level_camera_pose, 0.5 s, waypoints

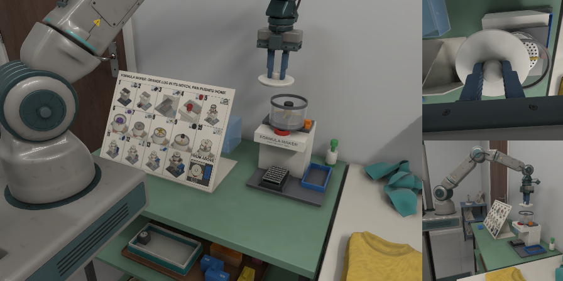R 182 277 910, 0 100 0, 89 0 -45, 24. Base. Camera 582, 0 47 88, 100 0 0
R546569477500600500589500455024 B500500500

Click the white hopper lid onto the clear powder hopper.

R554574466500600500589500455016
